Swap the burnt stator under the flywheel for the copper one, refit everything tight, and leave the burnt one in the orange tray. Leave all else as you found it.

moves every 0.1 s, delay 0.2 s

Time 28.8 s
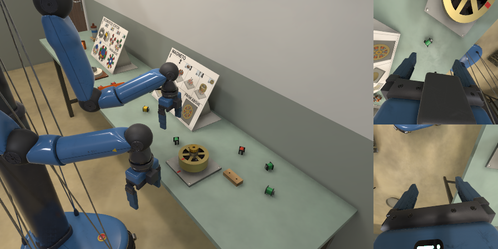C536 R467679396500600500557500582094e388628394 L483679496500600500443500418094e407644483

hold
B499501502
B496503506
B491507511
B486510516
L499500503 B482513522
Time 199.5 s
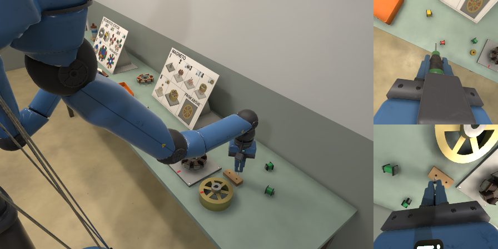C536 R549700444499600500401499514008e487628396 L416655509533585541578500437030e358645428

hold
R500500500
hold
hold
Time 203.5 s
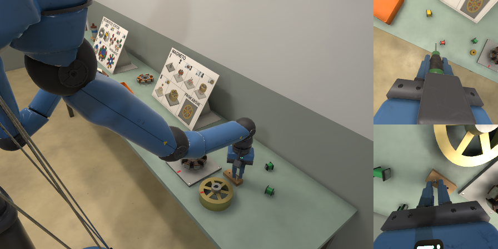C536 R549707444500600500401500514016e488627397 L416655509533585541578500437030e358645428

hold
hold
hold
R500493500500501500500 L507503501501506503500
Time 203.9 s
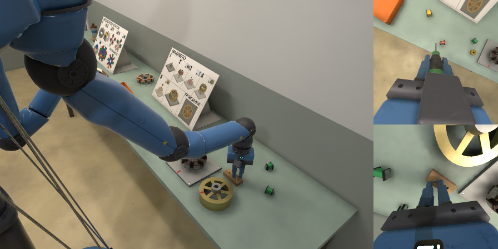C536 R549707444500600500401500514016e488627397 L416655509533585541578500437030e358645428

R500487500500503500500 L516506502502514506500
R501488498500512500500 L527509503504523510500
R502492497500524500500 L536512503505531513500
R503493497500537500500 L542512501505536514500
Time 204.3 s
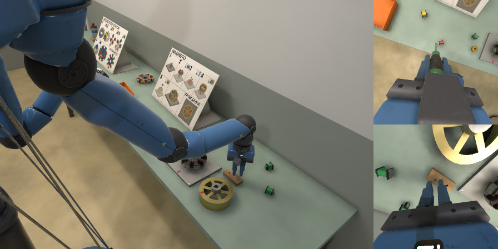C536 R549703444500600500402500519016e487628397 L421657510533587538567506426030e360645430

R503493497500546500500 L544511498505537514500
R503492495500550501500 L544509495506537513500
R502491494500552500500 L544507492506537512500
R502491495500552500500 L544505490505538511500
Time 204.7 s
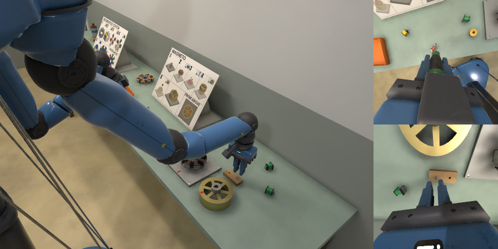C536 R550700443500600500429500570016e487628396 L440663510531591527516523404030e370644441

R502492495500551500500 L543503488505538511500
R503491495500551500500 L543501486505538511500
R503491495500551500500 L542500483505538510500
R502491495500552500500 L542498480505539509500
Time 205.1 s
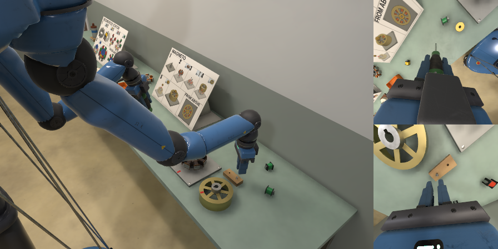C536 R552696440500600500500500600016e487629394 L459665506527595517457528414030e383641450

R501492494500552500500 L541497477504539509500
R502492494501551500500 L540495475504539508500
R502491494500551500500 L539493472503539507500
R501491495500550500500 L537491469503539508500
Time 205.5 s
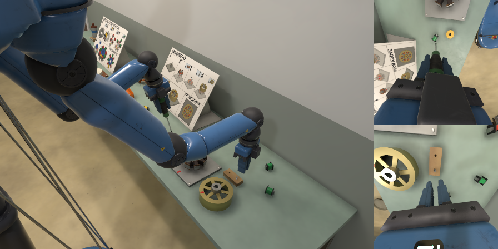C536 R553693438500600500571500570016e487629393 L478665497520598509413522456030e398635454

R501492496500547500500 L535489467503540507500
R501494496500536500500 L533487465502540507500
R501496497500524500500 L531486462501539507500
R500498498500512500500 L528485460501540506500
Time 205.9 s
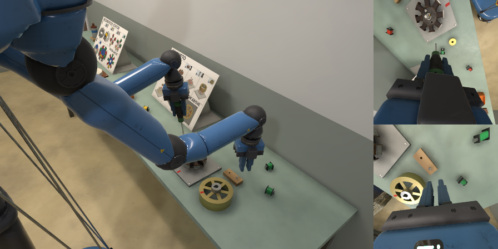C536 R554689436500600500600500505016e487630392 L495661483512599504402511516030e414626454

L525485460501539506500
L519489465500533505500
R499499500500500500500 L513495472499525504500
L506506484499514502500
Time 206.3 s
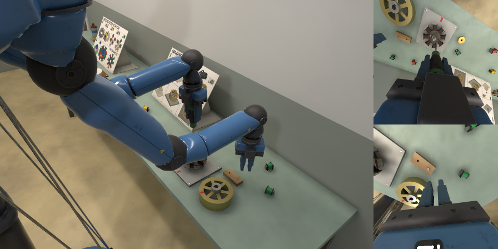C536 R554689435500600500599500490016e487630391 L507655466503600501427501568030e428615449

L502512495500505500500
L500510500
hold
R500500500
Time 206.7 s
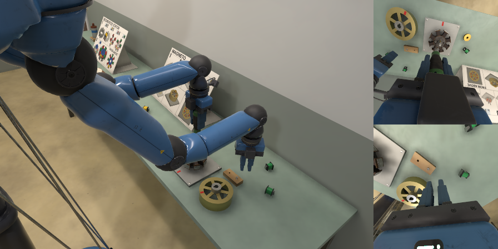C536 R554688435500600500599500489016e487630391 L510658460500600500441500581030e432611446

hold
hold
hold
hold
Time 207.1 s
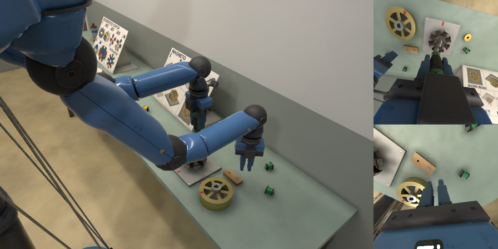C536 R554689435500600500599500489016e487630392 L510658460500600500441500580030e432611446

hold
R499499500
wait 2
L499500500500493500500
L499501500500484500500
L500502499500471500500
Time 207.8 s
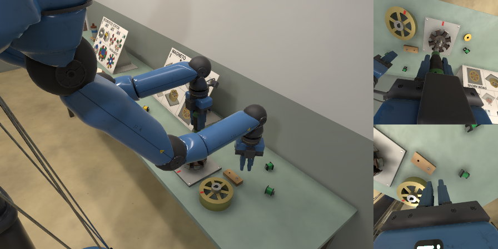C536 R554688435500600500599500489016e487630391 L510658460500600500441500580030e432611446

L500503499500460500500
L500504499500455500500
L500504500500453500500
L500504500500452500500
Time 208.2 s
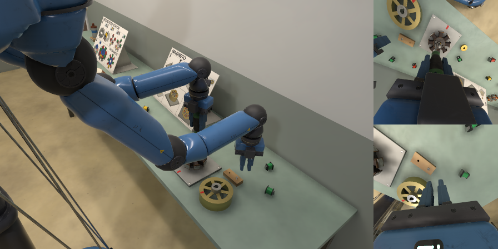C536 R554688435500600500599500489016e487630391 L510660460500600500413500549030e432611446

L499504500500452500500
L499504500500454500500
L500504500500457500500
L500505500500467500500
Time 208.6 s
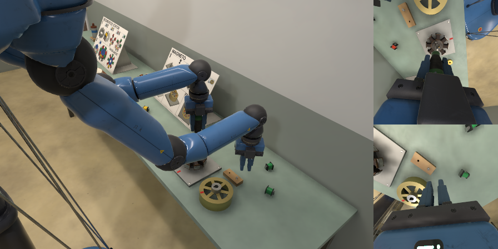C536 R554688435500600500599500489016e487630391 L510662460500600500402500479030e431611446

L499505499500479500500
L499505499500489500500
L500504500
L500503501
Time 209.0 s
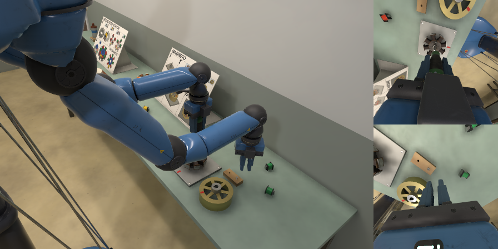C536 R554688435500600500599500489016e487630391 L510664460500600500425500434030e431612445

hold
hold
hold
L499503500500521500500
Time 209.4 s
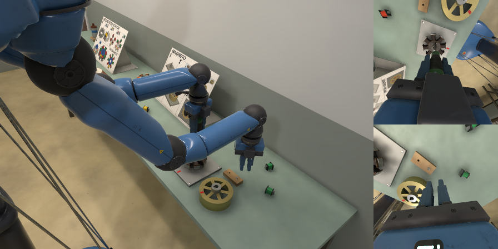C536 R554688435500600500599500489016e487630391 L510665460500600500427500432030e431611446

L499503500500542500500
L499502500500550500500
L499502500500550500500
L499502500500550500500
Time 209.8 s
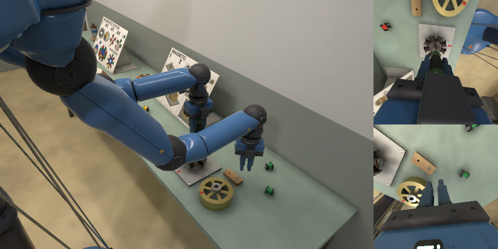C536 R554688435500600500599500489016e487630391 L510665460500600500410500457030e431612446

L499502500500550500500
L499502500500550500500
L500502500500550500500
L500502500500550500500
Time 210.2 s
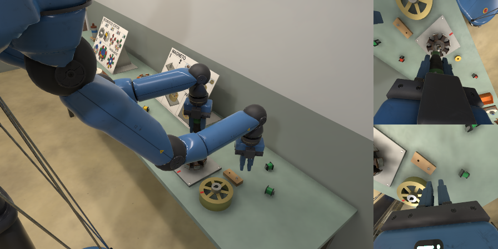C536 R554688435500600500599500489016e487630391 L510665460500600500405500530030e431612446

L499502500500543500500
L499502500500506500500
L499502500500467500500
L499502500500450500500
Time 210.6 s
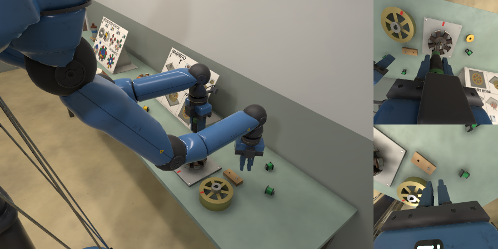C536 R554688435500600500599500489016e487630391 L510665460500600500447500585030e431612445

L500502500500446501500
L500502500500446501500
L500502500500446500500
L500502500500446500500
